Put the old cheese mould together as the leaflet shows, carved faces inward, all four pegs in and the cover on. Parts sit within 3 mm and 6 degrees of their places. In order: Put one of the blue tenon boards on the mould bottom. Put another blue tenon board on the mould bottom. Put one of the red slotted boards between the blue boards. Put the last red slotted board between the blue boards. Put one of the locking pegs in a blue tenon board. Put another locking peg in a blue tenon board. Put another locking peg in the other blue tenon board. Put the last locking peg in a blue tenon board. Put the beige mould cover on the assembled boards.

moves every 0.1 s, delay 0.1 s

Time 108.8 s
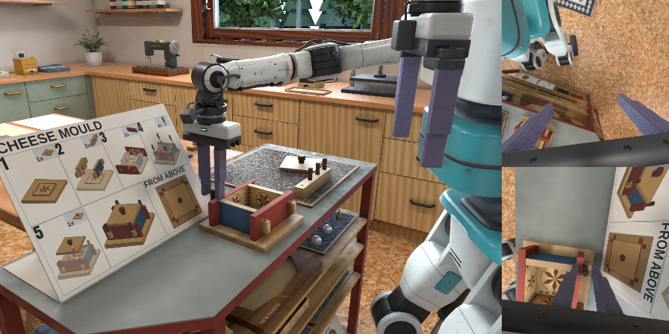C520 R477596464500600500418500557029e542524502 L556543385500600501493501400128e578500318

R501474502
R511477510
R522487518
R530493525
R535496529
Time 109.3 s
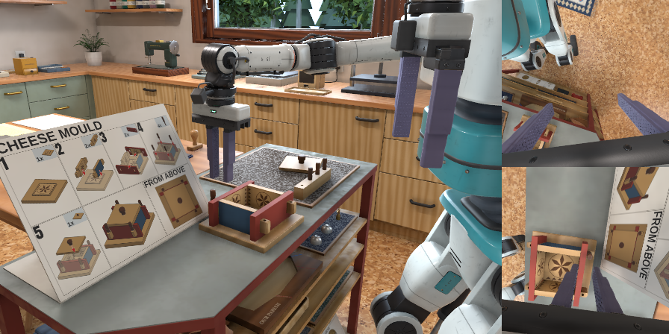C520 R485586471499600500418499557029e542522520 L556543385500600501493501400128e578500318

R539499531
R541501531
R541501531
R540501532
R541501532
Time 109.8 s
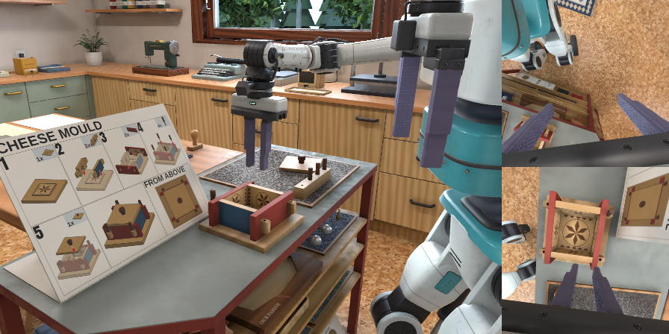C520 R507586488498600500418498557029e553525548 L556543385500600501493501400128e578501318

R540501531
R540500531
R541501531
R540502530
R539503530
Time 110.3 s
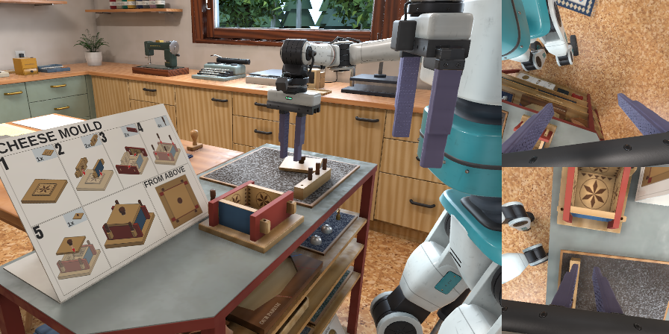C520 R529586505498600500418499557029e571525568 L556543385500600501493501400128e578501318

R533506527
R524512519
R514514511
R506508505
hold
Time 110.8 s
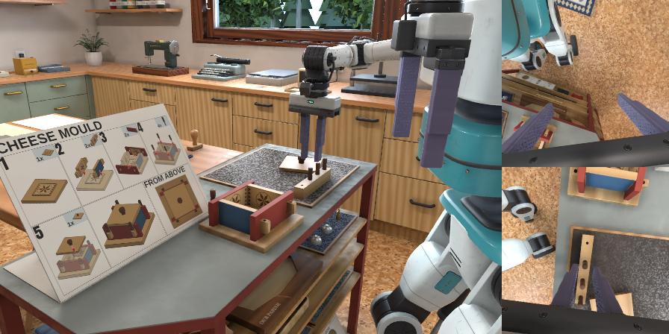C520 R541591514499600500418499557029e583525576 L556543385500600501493501400128e578500318

hold
R500509500
R499517500
R500519500
R500516499
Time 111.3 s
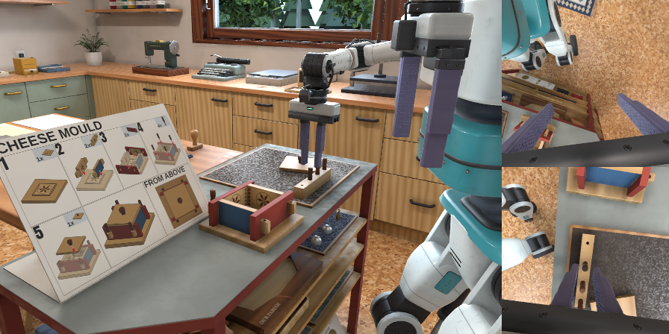C520 R540597514500600500418500557029e583527576 L556543385500600501493501400128e578500318

R500512499
R500508500
hold
hold
R500500500500500500471
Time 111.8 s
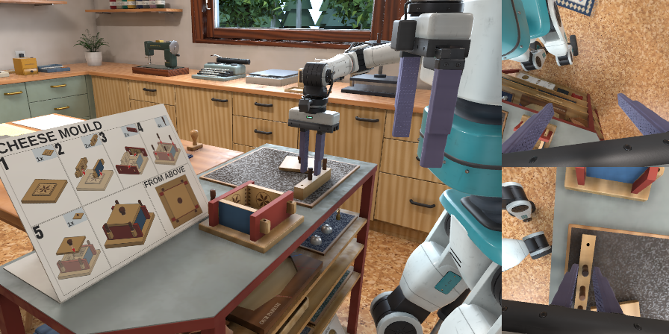C520 R541601514500600500418500557029e584529576 L556543385500600501493501400128e578500318

hold
hold
hold
hold
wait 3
R500485500
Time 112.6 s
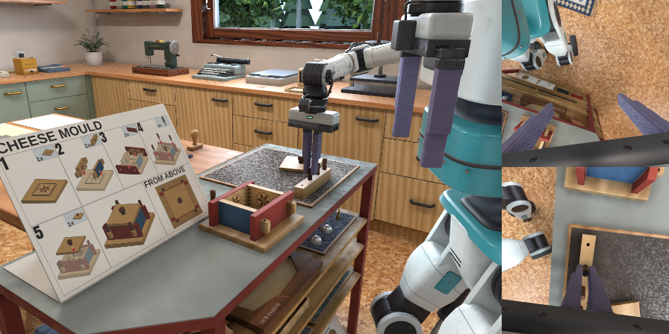C520 R541601514500600500418500557011e584529576 L556543385500600501493501400128e578500318

R499469499
R496461491
R493461484
R494475488
R498492496
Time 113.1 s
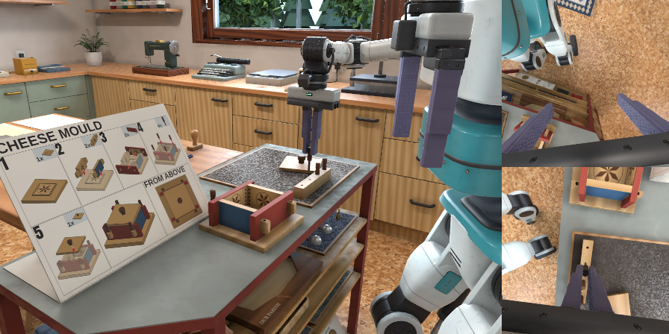C520 R538583509499600500418499557011e577524573 L556543385500600501493501400128e578500318

hold
hold
hold
hold
R493498486
R486496471
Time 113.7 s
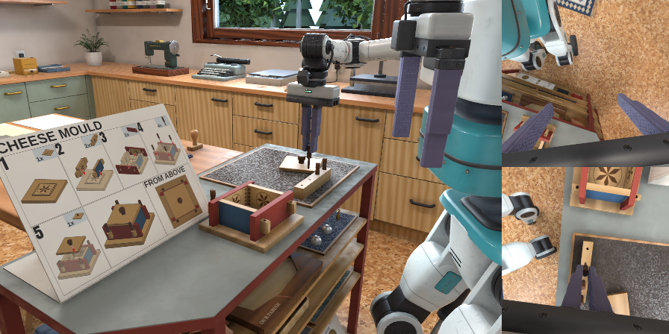C520 R537583507500600500418500557011e575524571 L556543385500600501493501400128e578500318

R481496460e463500470
R478495454
R477494452
R476495452
R476495452
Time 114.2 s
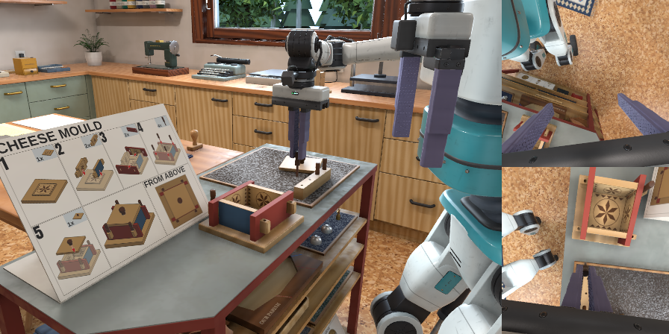C520 R525580482501600501418500557011e554524550 L556543385500600501493501400128e578500318

R477494453
R477494453
R476495452
R476497452
R477499455
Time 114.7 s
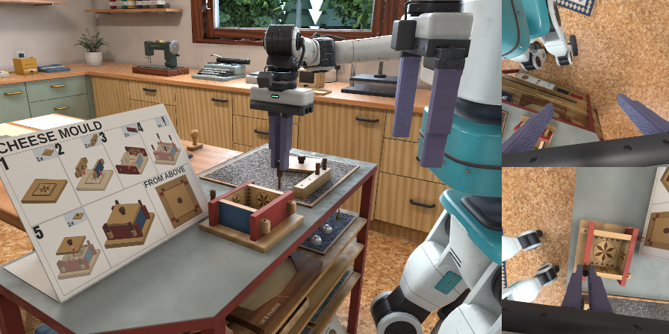C520 R512577456501600501418500557011e543521523 L556543385500600501493501400128e578500318

R481504464
R486510474
R492512487
R497511497
R499508500
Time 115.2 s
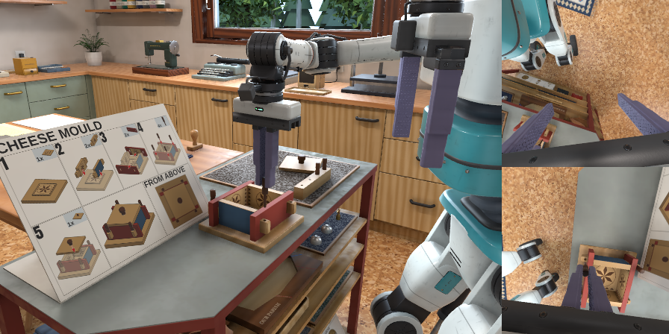C520 R506582444500600500418500557011e541522509 L556543385500600501493501400128e578500318

R500506500
R500504500
hold
hold
hold
R501504500
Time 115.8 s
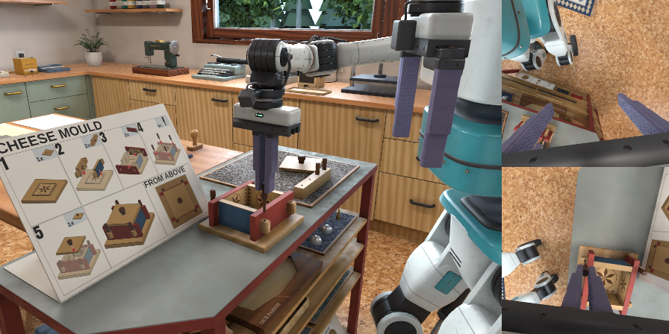C520 R506584444500600500418500557011e542523510 L556543385500600501493501400128e578500318

R501509500
R500510500
R500508500
R500508499
R500508500
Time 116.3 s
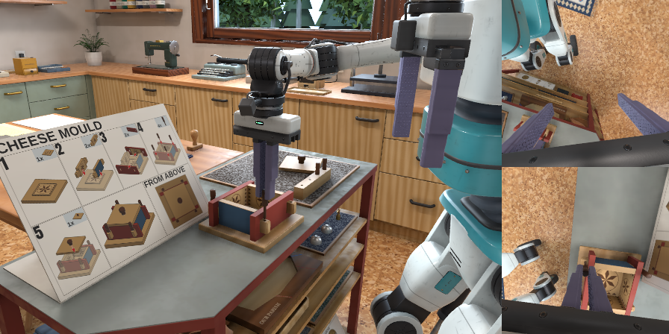C520 R507588444500600500418500557011e542525510 L556543385500600501493501400128e578500318

hold
R500501500
hold
hold
R500506500
R500512500
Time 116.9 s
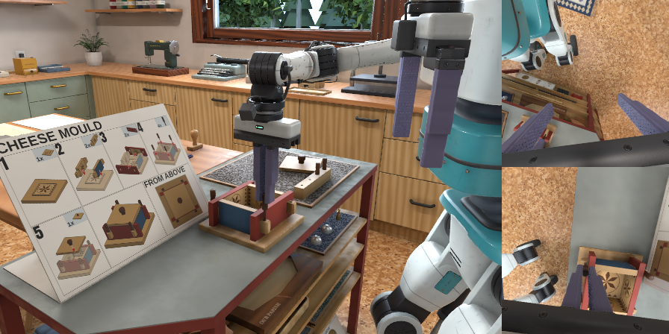C520 R506590444500600500418500557011e542526510 L556543385500600501493501400128e578500318

R500514500
R500511500
R500507500
R500505500500500500518
hold
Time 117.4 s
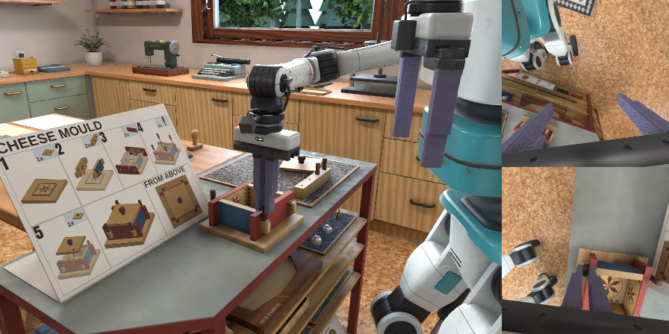C520 R506596444500600500418500557011e543528509 L556543385500600501493501400128e578500318

hold
hold
hold
hold
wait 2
R500486500
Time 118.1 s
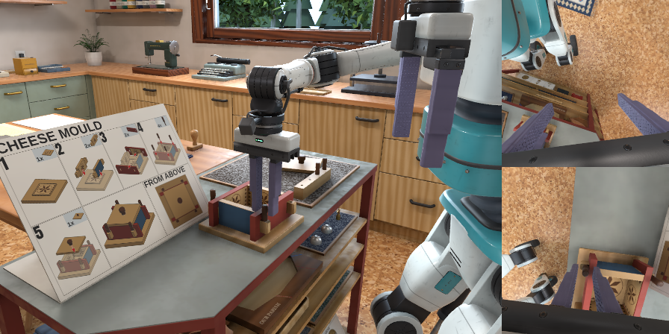C520 R507596444500600500418500557029e543529509 L556543385500600501493501400128e578500318

R502473502
R508471515
R515477530
R519486540
R522495545
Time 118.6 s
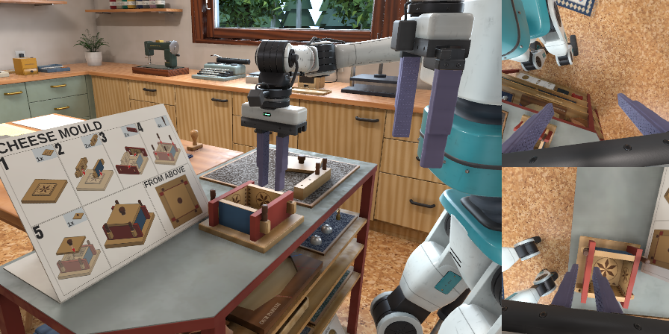C520 R512583455499600500418499557029e543524523 L556543385500600501493501400128e578500318

R523500546
R524501547
R524501547
R524501546
R524501546
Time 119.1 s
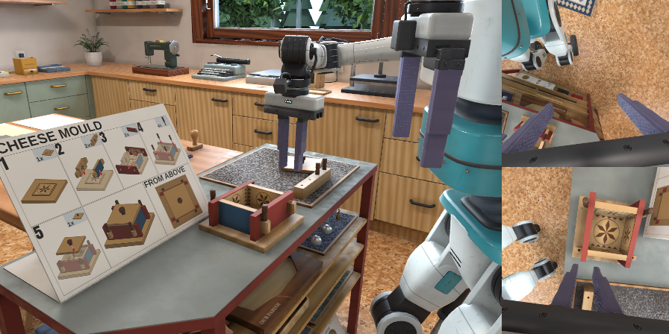C520 R525583480499600500418499557029e554525550 L556543385500600501493501400128e578500318

R524500546
R524500546
R524501546
R524501547
R523502546
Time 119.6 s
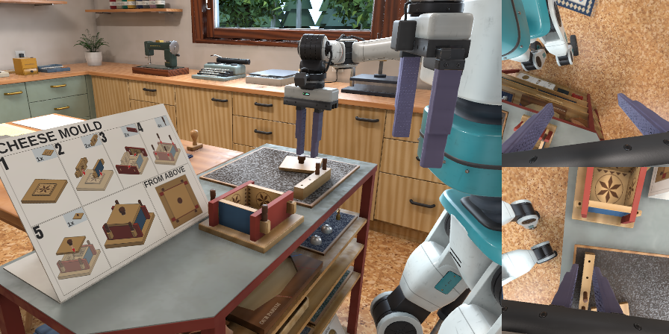C520 R538583506499600500418499557029e575523572 L556543385500600501493501400128e578500318

R522505543
R520509540
R514515529
R508520516
R504514507
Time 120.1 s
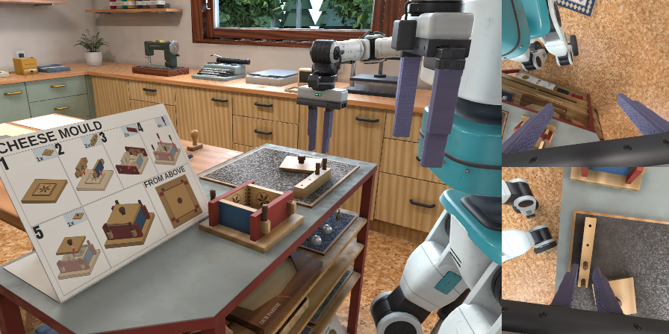C520 R547590524500600500418500557029e595521582 L556543385500600501493501400128e578500318

hold
hold
hold
R499508500
R498517500
R499519500
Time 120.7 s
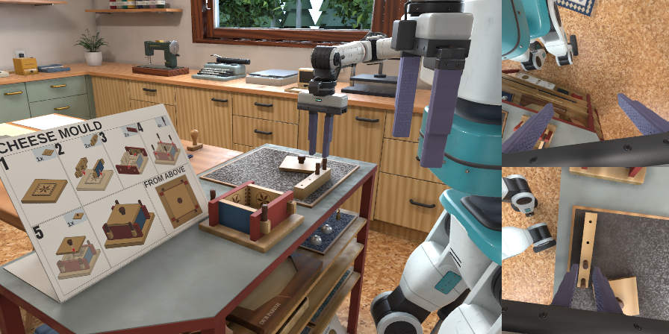C520 R547593525500600500418500557029e596523582 L556543385500600501493501400128e578500318

R500516500
R500512500
R500508500
hold
R500501500
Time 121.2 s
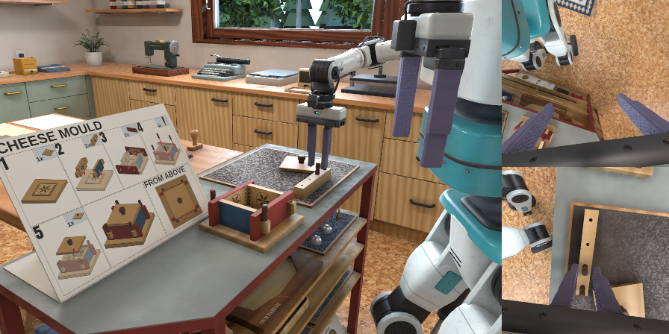C520 R547600525500600500418500557029e595525581 L556543385500600501493501400128e578500318

R500500500500500500471
hold
hold
hold
hold
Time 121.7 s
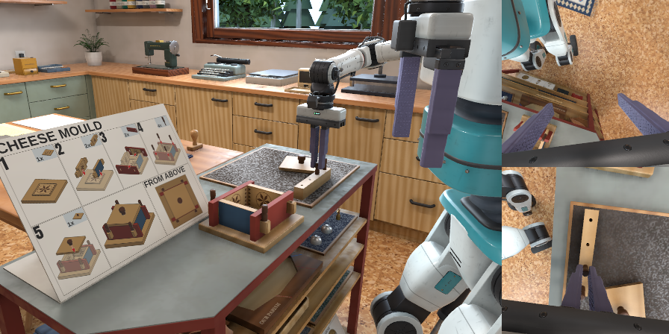C520 R547600525500600500418500557011e595525581 L556543385500600501493501400128e578500318

hold
R500486500
R499470499
R492460495
R486460491
R490475493
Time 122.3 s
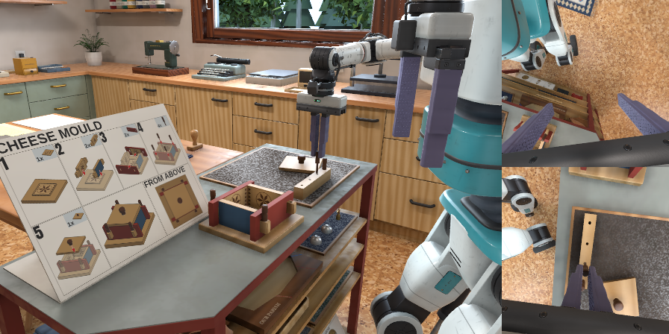C520 R545587523499600500418500557011e592521580 L556543385500600501493501400128e578500318

R497492498500500500500
hold
hold
hold
hold
R488499492
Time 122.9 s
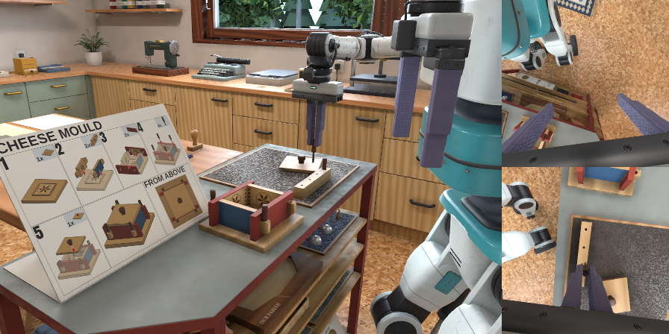C520 R543583522500600500418500557011e590521580 L556543385500600501493501400128e578500318

R474498482e470501487
R464497475
R459496471
R457496470
R457496470
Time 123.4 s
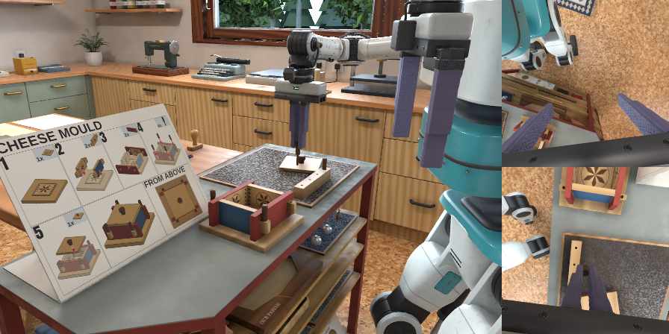C520 R526581510501600500418500557011e569523567 L556543385500600501493501400128e578501318

R457496470
R457496470
R457496470
R458497472
R465500477
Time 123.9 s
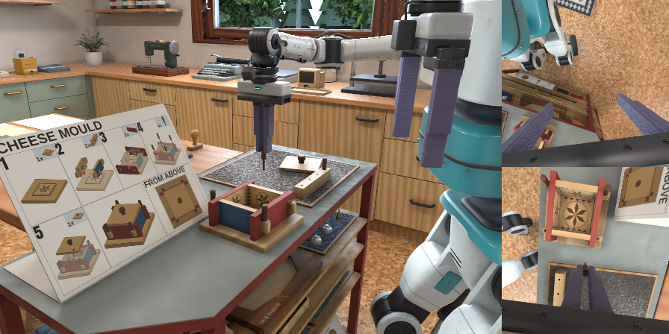C520 R502579493501600500418501557011e551521546 L556543385500600501493501400128e578501318

R475503483
R486507492
R495510498
R500509500
R500506501
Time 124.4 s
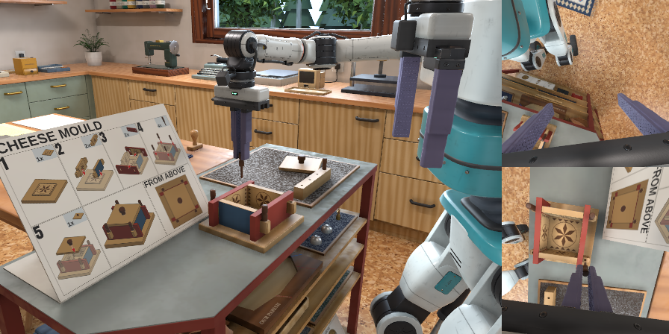C520 R493582487500600500418500557011e548522539 L556543385500600501493501400128e578501318

R500503501
R500502500
hold
R500500500
R500500500
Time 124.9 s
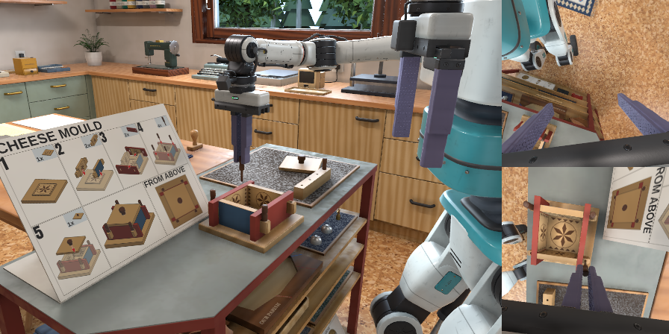C520 R493583487500600500418500557011e548522539 L556543385500600501493501400128e578501318

R500504500
R500509500
R500510500
R500509500
R500508500
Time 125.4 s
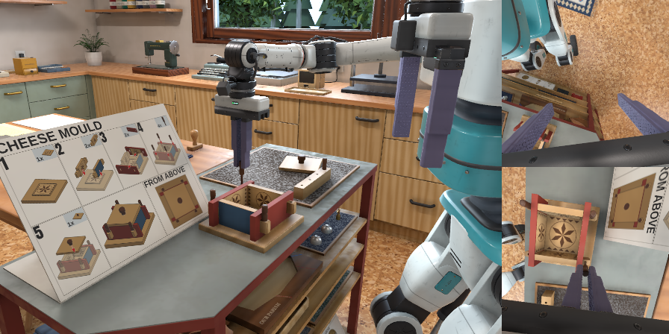C520 R493587487500600500418500557011e548524539 L556543385500600501493501400128e578501318

R500508500
hold
hold
hold
R501507500
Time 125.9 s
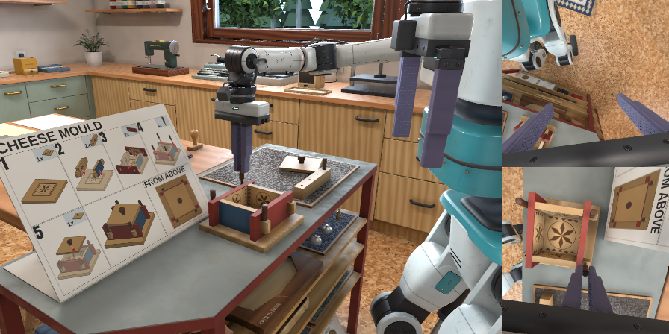C520 R493589487499600500418500557011e548525539 L556543385500600501493501400128e578501318

R501513500
R500514500
R500511500
R500508500
R500505500500500500518
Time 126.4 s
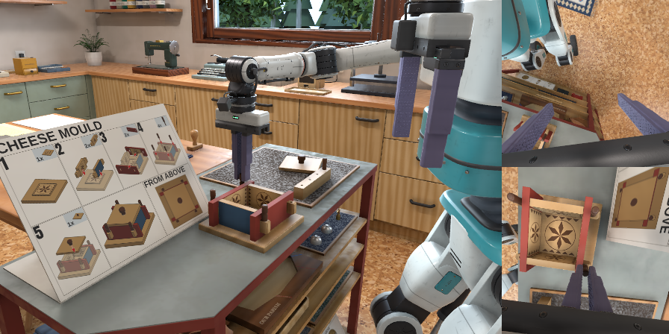C520 R494596487500600500418500557011e549528538 L556543385500600501493501400128e578501318

hold
hold
hold
hold
hold
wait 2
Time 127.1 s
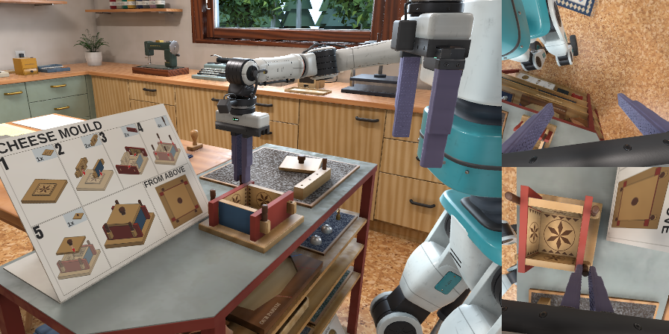C520 R494596487500600500418500557029e549528538 L556543385500600501493501400128e578501318

hold
hold
R500484500
R503471502
R517475513
R533487526
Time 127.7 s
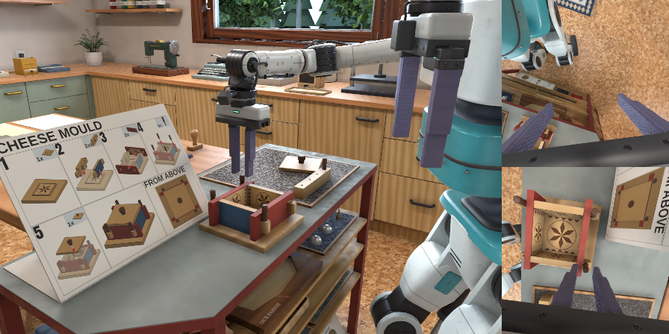C520 R495588488499600500418499557029e550525543 L556543385500600501493501400128e578501318

R541495533
R543499534
R544501535
R544501535
R544501535
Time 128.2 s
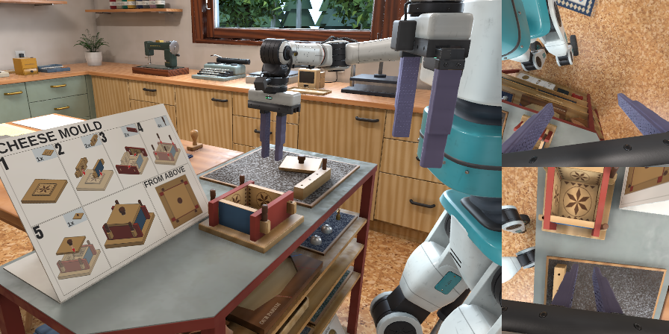C520 R518586506498600500418499557029e568525566 L556543385500600501493501400128e578501318

R543500535
R543500535
R544501535
R544502534
R540504531
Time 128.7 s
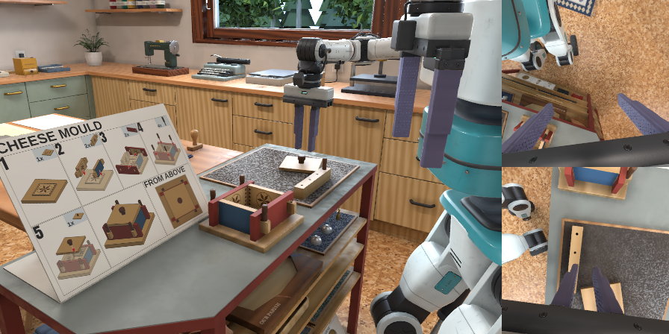C520 R542586526499600500418499557029e596520582 L556543385500600501493501400128e578501318

R530510524
R520515516
R510511508
hold
hold
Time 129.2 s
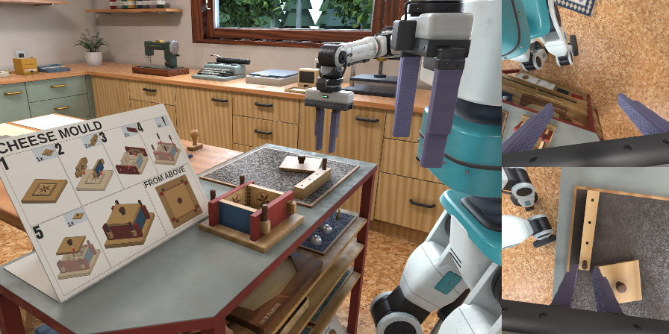C520 R554591535499600500418500557029e610517585 L556543385500600501493501400128e578501318

hold
R500508500
R500516500
R500518500
R500516500
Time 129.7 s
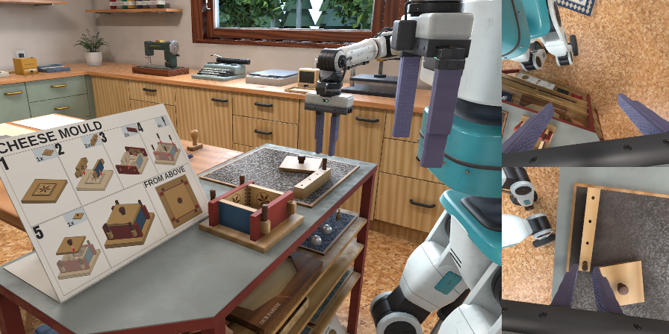C520 R554596535500600500418500557029e609519585 L556543385500600501493501400128e578501318

R501512500
R500507500
R500503500
hold
R500500500
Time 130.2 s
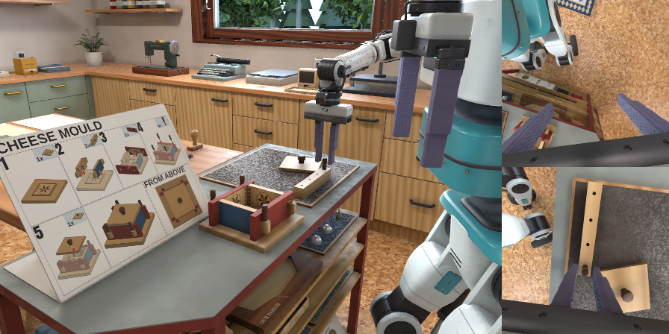C520 R554600535500600500418500557029e609520585 L556543385500600501493501400128e578501318

R500500500500500500471
hold
hold
hold
hold
hold
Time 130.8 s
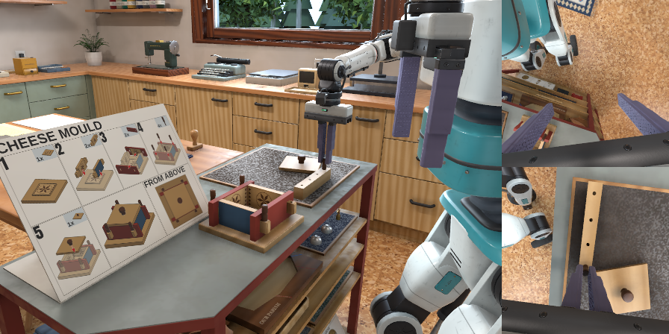C520 R554600535500600500418500557011e609520585 L556543385500600501493501400128e578501318

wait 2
R500486500
R499470498
R496461492
R493460487
R495474490
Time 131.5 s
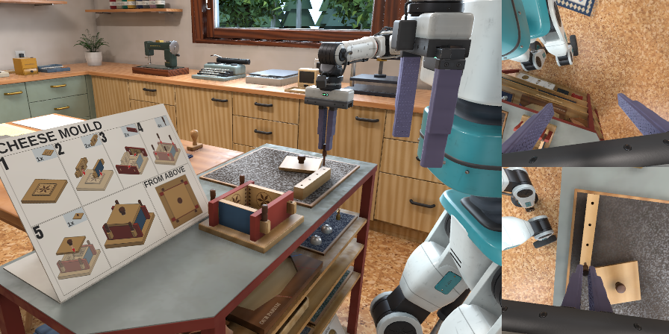C520 R552585532499600500418499557011e606518585 L556543385500600501493501400128e578501318

hold
hold
hold
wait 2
R494499488e485501497
R488498474e468505492
